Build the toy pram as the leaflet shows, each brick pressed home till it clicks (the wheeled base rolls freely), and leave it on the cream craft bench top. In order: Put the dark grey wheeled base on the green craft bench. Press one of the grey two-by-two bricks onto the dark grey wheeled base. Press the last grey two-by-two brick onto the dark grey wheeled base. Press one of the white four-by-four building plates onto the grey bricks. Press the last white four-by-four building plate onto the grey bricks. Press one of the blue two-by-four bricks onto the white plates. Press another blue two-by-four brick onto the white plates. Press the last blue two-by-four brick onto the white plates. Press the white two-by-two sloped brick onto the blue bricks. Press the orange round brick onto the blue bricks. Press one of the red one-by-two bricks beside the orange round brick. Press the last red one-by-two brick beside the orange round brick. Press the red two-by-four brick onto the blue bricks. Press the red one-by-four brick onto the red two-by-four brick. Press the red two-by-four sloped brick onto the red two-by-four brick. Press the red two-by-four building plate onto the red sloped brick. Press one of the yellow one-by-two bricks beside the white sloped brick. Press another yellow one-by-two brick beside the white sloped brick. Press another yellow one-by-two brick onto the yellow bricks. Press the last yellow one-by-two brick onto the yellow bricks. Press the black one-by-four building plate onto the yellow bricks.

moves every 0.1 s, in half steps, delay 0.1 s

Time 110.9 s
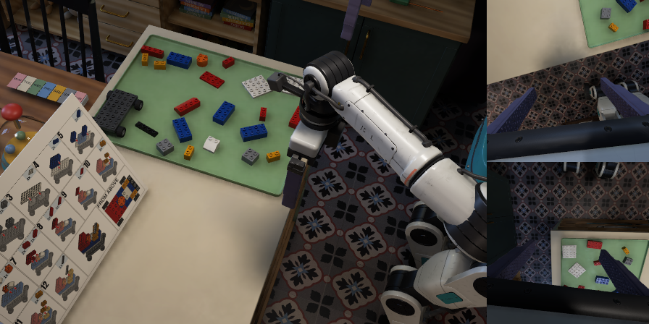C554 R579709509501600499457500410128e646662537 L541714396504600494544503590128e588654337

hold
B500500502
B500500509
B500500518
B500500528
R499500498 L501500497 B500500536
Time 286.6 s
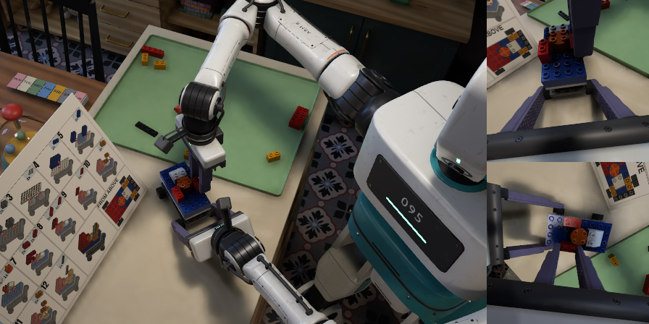C554 R493753416498600500448499586031e519687487 L489775408461569561585501553090e558714305

R500508500
hold
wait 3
R500502500
R500500500
hold
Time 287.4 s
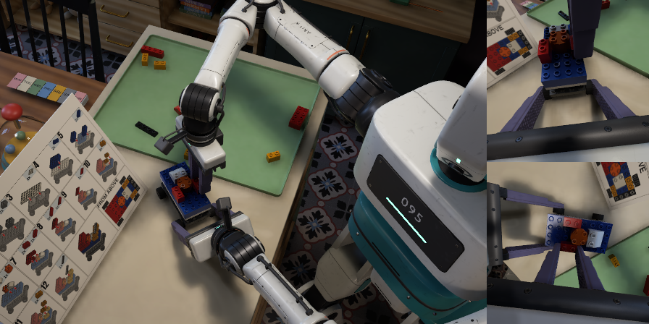C554 R493754416498600500448499586031e519687487 L489775408461569561585501553090e558714305

hold
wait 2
R502500499
hold
hold
R503500501500500500540
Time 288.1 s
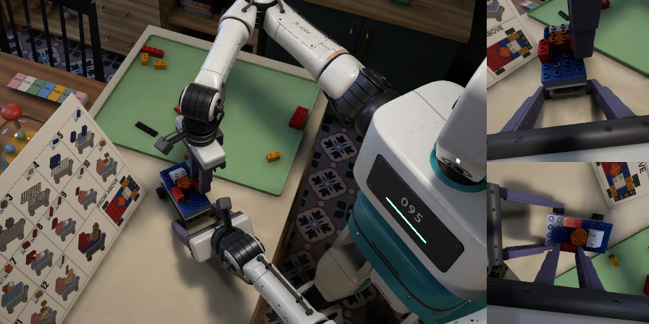C554 R493754416498600500448499586031e519687487 L488775408461569561585502553090e558714305

R503500501500500500540
R500500500501500497540
R500500500501500497540
R502500499500500500540
R500500500500500500531
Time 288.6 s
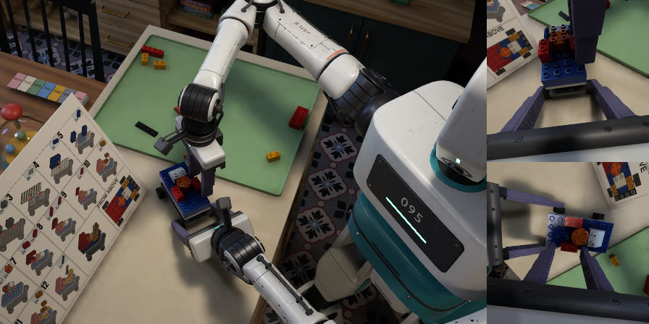C554 R494754416499600500448500586049e519686486 L488775408461569561585501553090e558714305

hold
R500500500500500500500
hold
R500500500
R500488500
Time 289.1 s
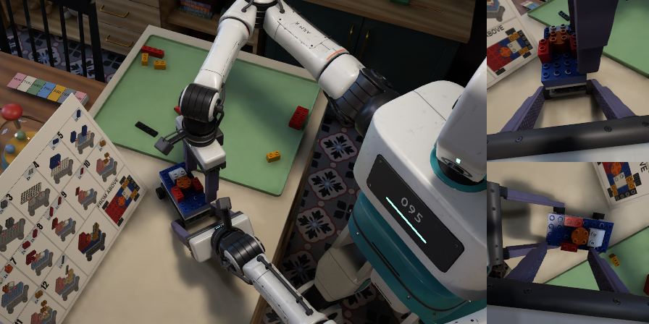C554 R494754416499600500448499586080e519686487 L488775408461569561585501553090e558714305

R500464500
R500450516500504500500
R505452548500512500500
R511470577500520500500
R513492592500524500500
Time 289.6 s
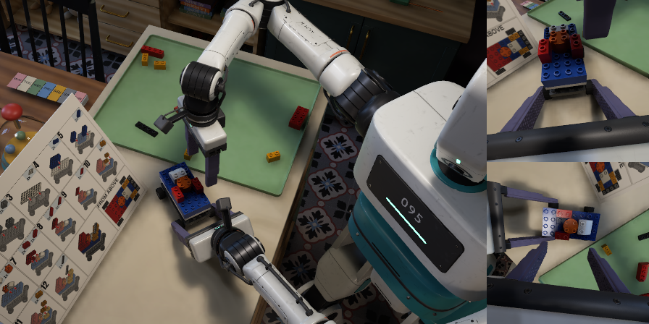C554 R494745421498600500452500588080e523689490 L488775408461569561585501553090e558714305

R515510598502524499500
R517520599502526499500
R524522598502528499500e583572522
R534522596502528499500e593540523
R550524591504528500500e604524522
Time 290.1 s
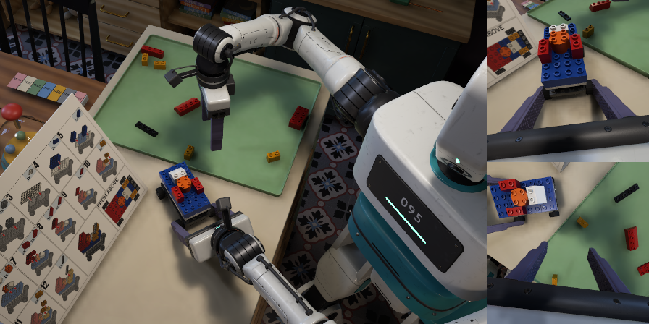C554 R499747448498600498477501597080e543713498 L488775408461569561585501553090e558714305

R562524584504530500500e611520515
R570524574503530501500e615518506
R576522564502530499500e615516497
R582520556502530499500e615516485
R585522549502530499500e615518473
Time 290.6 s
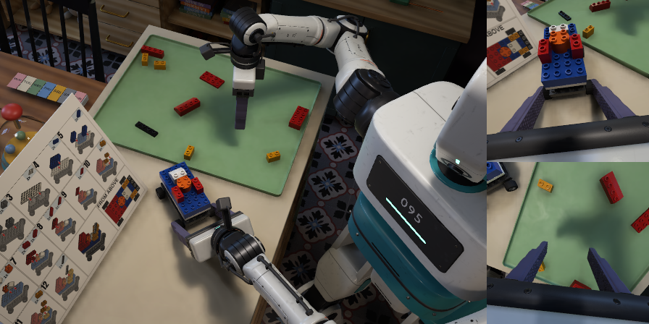C554 R517754468498600500505500600080e574720501 L488775408461569561585501553090e558714305

R588524543502528499500e615520462
R591524539502526499500
R593522535501526497500
R593520531501526497500
R583518522502524499500
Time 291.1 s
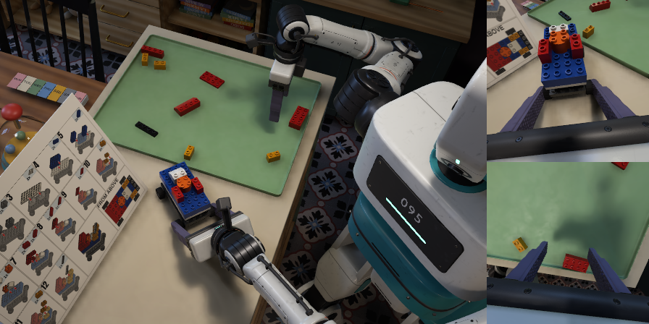C554 R541760479498600501530500595080e606725488 L488775408461569561585501553090e558714305

R566514517502518499500
R543508509499510498500
R518504503499504498500
hold
hold
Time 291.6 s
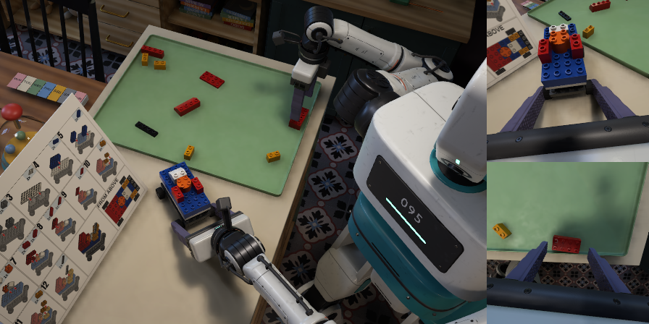C554 R553762481498600501541500591080e622726475 L488775408461569561585501553090e558714305

hold
R500506500496500493500
R501510497495500487500
R502514496492500484500
R502520496492500484500e481486527
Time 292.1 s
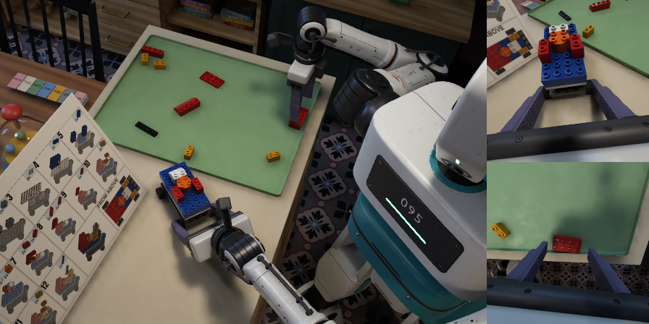C554 R553764481505600498541500591080e619725478 L488775408461569561585501553090e558714305

R501528497492500486500
R502530496495500487500
R502530496498500492500
R500528500
R500518500
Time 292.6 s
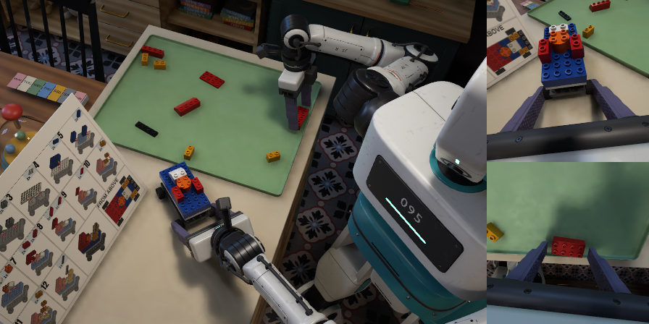C554 R553771480516598493541500591080e614724483 L488775408461569561585501553090e558714305

hold
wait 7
R500500500500500500460
R500500500500500500460
R500500500500500500460
hold
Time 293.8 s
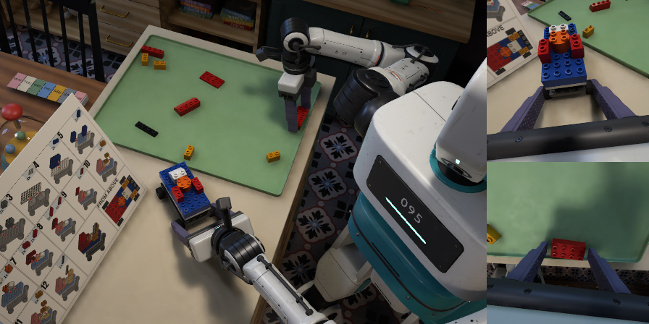C554 R553773480516598493541500591080e615725482 L488775408461569561585501553090e558714305

R500500500500500500460
R500500500500500500490
R492490498500502500490
R478470494501504502490
R454456486503508505500e462486537
